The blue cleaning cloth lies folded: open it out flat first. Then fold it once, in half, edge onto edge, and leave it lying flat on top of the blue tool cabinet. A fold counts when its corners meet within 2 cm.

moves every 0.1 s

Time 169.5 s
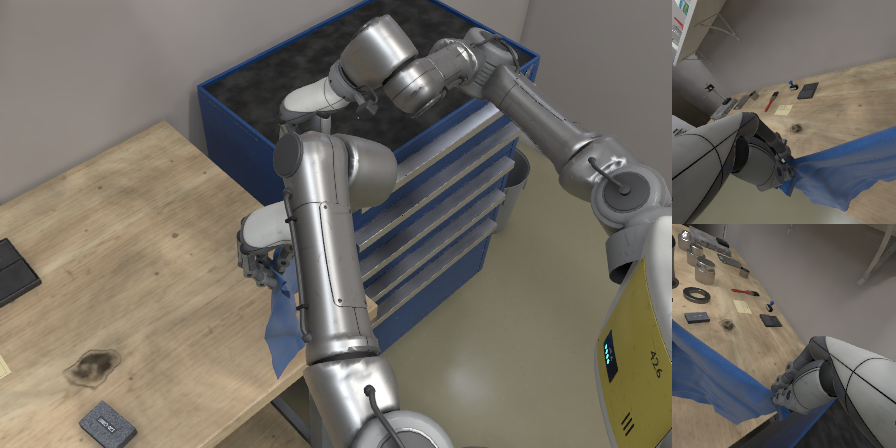C549 R489696453499600495402500518000t517542635i526553635m507554637r489551632e567690507 L479696397500600501600500503000t518455634i525441635m506442636r489447631e515664312

R504493498t502516495 L504494498t501490496
R503493498t502516495 L503494498t501490496
R502495499t502516495 L503495498t501490496
Rt502516495 L502497499t501490496
Rt502516495 Lt501490496
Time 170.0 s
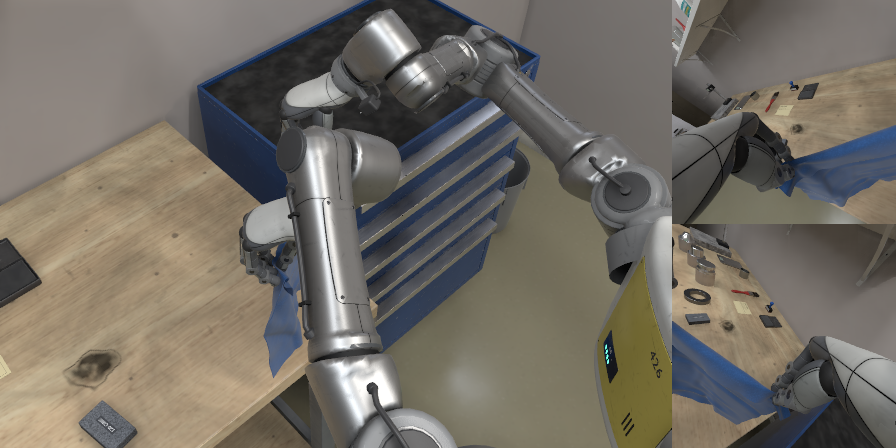C549 R489694453499600495402500518000t517542636i526553635m507554637r489551632e567689507 L480694397500600501600500503000t518455634i525441635m506442635r489447631e515663312

Rt502516495 Lt501490497
R502499498t502516495 Lt501490497
R502499498t502516495 Lt501490497
Rt502516495 Lt501490496
Rt502516495 Lt501490496
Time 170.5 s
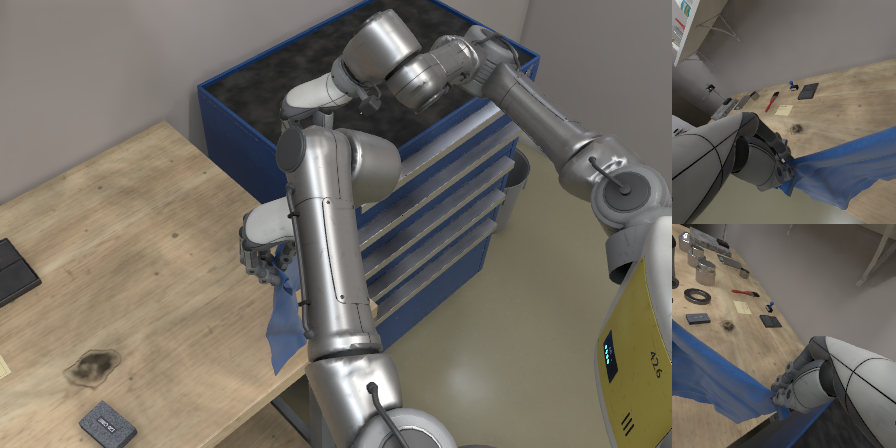C549 R489694453499600495402500518000t517542636i526553635m507554637r489551632e567689507 L480694397500600501600500503000t518455634i525441635m506442636r489447631e515663312

Rt502516495 Lt501490496
Rt502516494 Lt501490496
Rt502516494 Lt501490496
Rt502516495 Lt501490497
Rt502516495 Lt501490497
Rt502516495 Lt501490497
Rt502516495 Lt501490496
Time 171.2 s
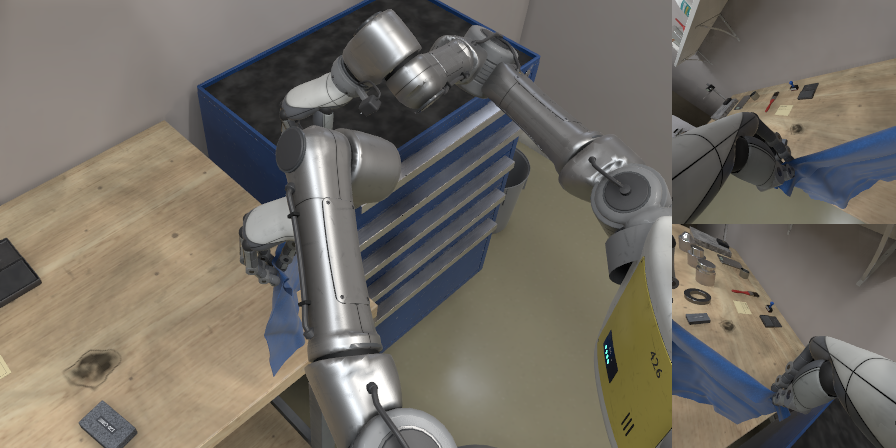C549 R489694453499600495402500518000t517542636i526553635m507554637r489551632e567689507 L480694397500600501600500503000t518455634i525441635m506442636r489447631e515663312

Rt502516495 Lt501490496
Rt502516495 Lt501490496
Rt502516495 Lt501490496
Rt502516495 Lt501490497
Rt502516495 Lt501490497
Rt502516495 Lt501490497
Rt502516495 Lt501490496
Rt502516495 Lt501490496
Rt502516495 Lt501490496
Rt502516494 Lt501490496
Rt502516494 Lt501490496
Rt502516495 Lt501490497
Rt502516495 Lt501490497
Rt502516495 Lt501490497
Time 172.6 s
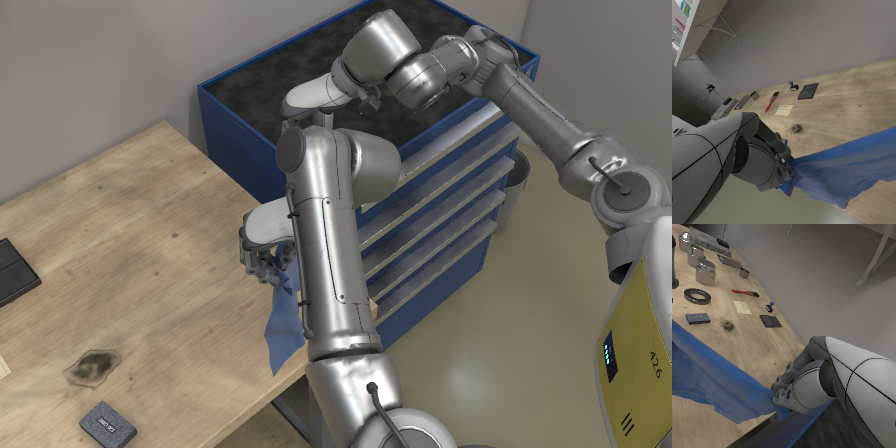C549 R489694453499600495402500518000t517542636i526553635m507554637r489551632e567689507 L480694397500600501600500503000t518455634i525441635m506442636r489447631e515663312

Rt502516495 Lt501490496
Rt502516495 Lt501490496
Rt502516495 Lt501490496
Rt502516495 Lt501490496
Rt502516495 Lt501490496
Rt502516495 Lt501490497
Rt502516495 Lt501490497
Rt502516495 Lt501490497
Rt502516495 Lt501490496
Rt502516495 Lt501490496
Rt502516495 Lt501490496
Rt502516494 Lt501490496
Rt502516494 Lt501490497
Rt502516495 Lt501490497
Rt502516495 Lt501490497
Rt502516495 Lt501490496
Rt502516495 Lt501490496
Rt502516495 Lt501490496
Rt502516495 Lt501490496
Rt502516495 Lt501490496
Rt502516495 Lt501490497
Rt502516495 Lt501490497
Rt502516495 Lt501490497
Rt502516495 Lt501490496
Rt502516495 Lt501490496
Rt502516495 Lt501490496
Rt502516494 Lt501490496
Rt502516494 Lt501490497
Rt502516495 Lt501490497
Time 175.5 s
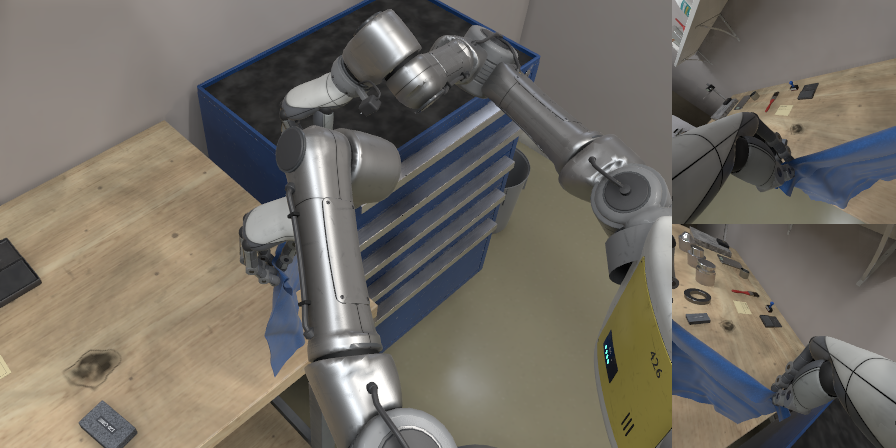C549 R489694453499600495402500518000t517542635i526553635m507554637r489551632e567689507 L480694397500600501600500503000t518455634i525441635m506442636r489447631e515663312

Rt502516495 Lt501490497
Rt502517495 Lt501490496
Rt502516495 Lt501490496
Rt502516495 Lt501490496
Rt502516495 Lt501490496
Rt502516495 Lt501490496
Rt502516495 Lt501490497
Rt502516494 Lt501490497
Rt502516494 Lt501490497
Rt502516495 Lt501490496
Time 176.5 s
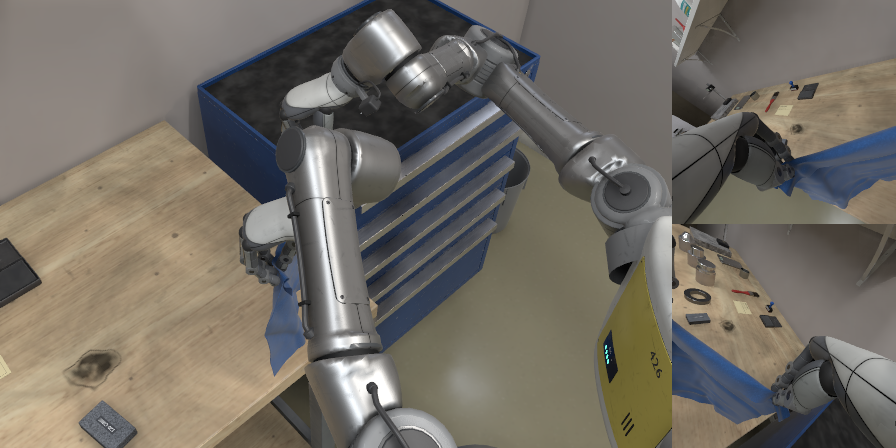C549 R489694453499600495402500518000t517542635i526553635m507554637r489551632e567689507 L480694397500600501600500503000t518455634i525441635m506442636r489447631e515663312

Rt502516495 Lt501490496
Rt502517495 Lt501490496
Rt502516495 Lt501490496
Rt502516495 Lt501490496
Rt502516495 Lt501490497
Rt502516495 Lt501490497
Rt502516495 Lt501490497
Rt502516494 Lt501490496
Rt502516494 Lt501490496
Rt502516495 Lt501490496
Rt502516495 Lt501490496
Rt502517495 Lt501490497
Rt502516495 Lt501490497
Rt502516495 Lt501490497
Rt502516495 Lt501490496
Rt502516495 Lt501490496
Rt502516495 Lt501490496
Rt502516494 Lt501490496
Rt502516494 Lt501490496
Rt502516495 Lt501490497
Rt502516495 Lt501490497
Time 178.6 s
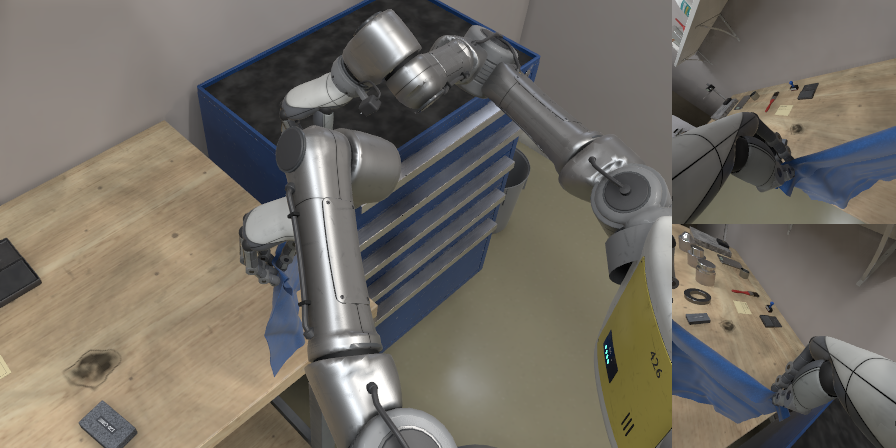C549 R489694453499600495402500518000t517542635i526553635m507554637r489551632e567689507 L480694397500600501600500503000t518455634i525441635m506442635r489447631e515663312

Rt502516495 Lt501490497
Rt502516495 Lt501490496
Rt502516495 Lt501490496
Rt502516495 Lt501490496
Rt502516495 Lt501490496
Rt502516495 Lt501490496
Rt502516495 Lt501490497
Rt502516495 Lt501490497
Rt502516495 Lt501490497
Rt502516494 Lt501490496
Rt502516494 Lt501490496
Rt502516495 Lt501490496
Rt502516495 Lt501490496
Rt502517495 Lt501490497
Rt502516495 Lt501490497
Rt502516495 Lt501490497
Rt502516495 Lt501490496
Rt502516495 Lt501490496
Rt502516494 Lt501490496
Rt502516494 Lt501490496
Rt502516495 Lt501490496
Rt502516495 Lt501490497
Rt502517495 Lt501490497
Rt502516495 Lt501490497
Rt502516495 Lt501490496
Rt502516494 Lt501490496
Rt502516494 Lt501490496
Rt502516495 Lt501490496
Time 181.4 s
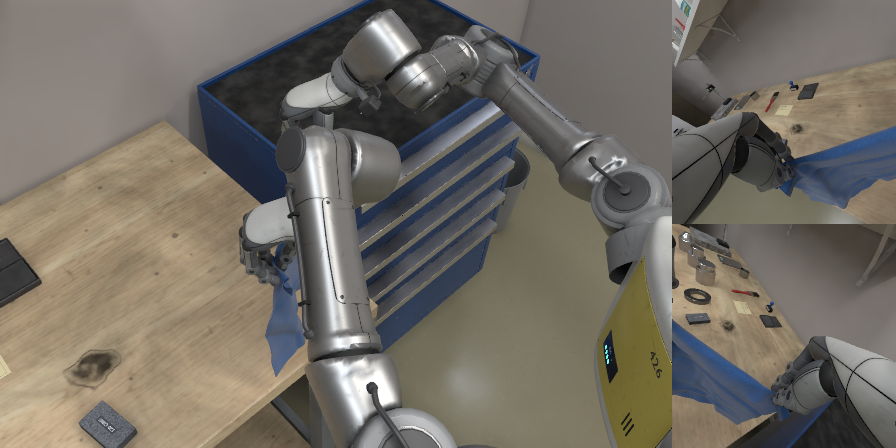C549 R489694453499600495402500518000t517542636i526553635m507554637r489551632e567689507 L480694397500600501600500503000t518455634i525441635m506442635r489447631e515663312

Rt502517495 Lt501490497
Rt502517495 Lt501490497
Rt502516495 Lt501490497
Rt502516494 Lt501490496
Rt502516494 Lt501490496
Rt502516495 Lt501490496
Rt502516495 Lt501490496
Rt502517495 Lt501490496
Rt502516495 Lt501490497
Rt502516495 Lt501490497
Rt502516494 Lt501490497
Rt502516494 Lt501490496
Rt502516495 Lt501490496
Rt502517495 Lt501490496
Rt502517495 Lt501490496
Rt502516495 Lt501490496
Rt502516494 Lt501490497
Rt502516494 Lt501490497
Rt502516495 Lt501490497
Rt502517495 Lt501490496
Rt502517495 Lt501490496
Rt502516494 Lt501490496
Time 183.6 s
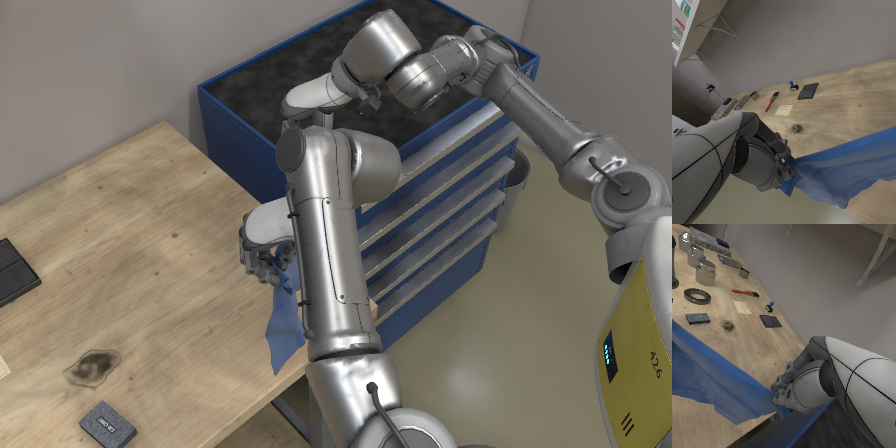C549 R489694453499600495402500518000t517542636i526553635m507554637r489551632e567689507 L480694397500600501600500503000t518455634i525441635m506442636r489447631e515663312

Rt502516494 Lt501490496
Rt502516495 Lt501490497
Rt502517495 Lt501490497
Rt502517495 Lt501490497
Rt502516494 Lt501490496
Rt502516494 Lt501490496
Rt502516495 Lt501490496
Rt502517495 Lt501490496
Rt502517495 L501500498t501490496
R501500499t502516494 L501503498501500500500t501490497
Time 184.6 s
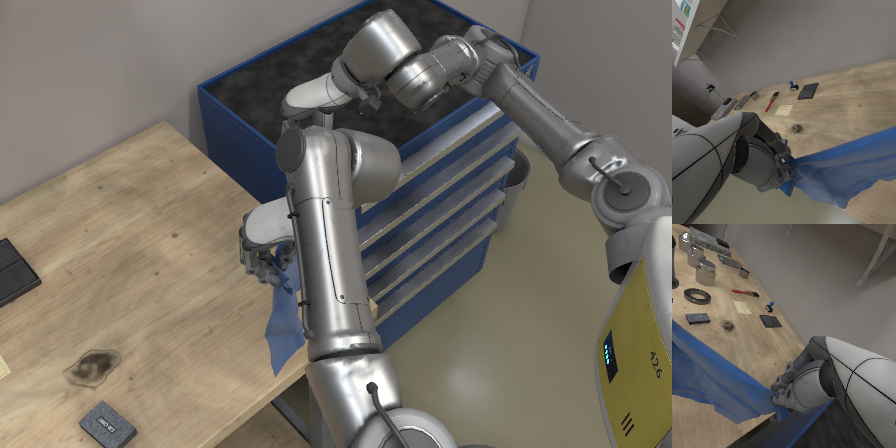C549 R489694453499600495402500518000t517542636i526553635m507554637r489551632e567689507 L480694397500600501600500503000t518455634i525441635m506442635r489447631e515663312

R501501499t502516494 L501506498t501490497
R501502499501500500500t502516495 L501507499501500500500t501490497
R501503499t502517495 L501509499501500500500t501490496
R501503499t502517495 L501510498502500500500t501490496
R500503499501500500500t502516494 L500510498t501490496
